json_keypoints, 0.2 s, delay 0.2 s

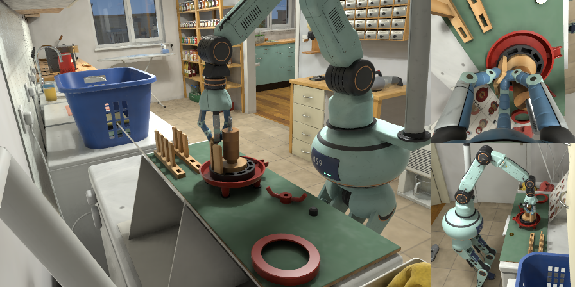R 481 21 152, 3 -5 -100, -66 75 -6, 5, tips 0 -14 146, 5 7 143, -6 7 144. Base. Camera 809 881 473, -33 -88 -34, -93 37 -6
{"arm": {"points": [477.0, 26.5, 272.2, 489.1, 11.8, 153.1, 472.8, 30.3, 151.7], "thumb": [0.0, -13.6, 146.0], "index": [5.4, 6.9, 143.4], "middle": [-5.5, 6.8, 143.6]}, "base": [0.0, 0.0, 0.000]}

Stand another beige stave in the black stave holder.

{"arm": {"points": [477.4, 26.0, 266.3, 488.1, 13.0, 147.1, 474.9, 28.0, 145.9], "thumb": [0.0, 8.9, 132.4], "index": [-15.2, -8.7, 125.8], "middle": [15.1, -8.7, 126.0]}, "base": [-0.2, -0.2, 0.000]}
